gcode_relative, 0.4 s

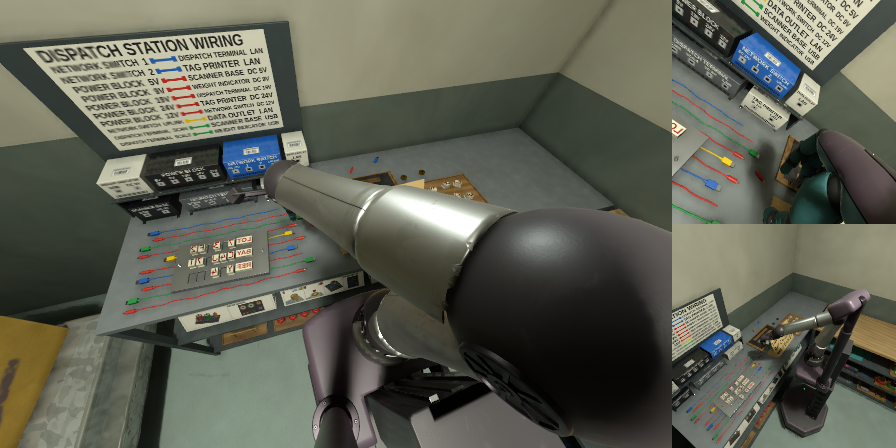R 406 123 290, 0 -1 -100, 99 -11 0, 25, tips 15 19 124, 15 74 125, 6 43 74, -10 40 66, -22 39 60. Base. Camera 7 132 772, 54 -18 -82, -32 -95 0

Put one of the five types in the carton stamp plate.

G91 G1 X-9.9 Y-118.7 Z0.2 A0.0 B0.0 C0.0 S25.0
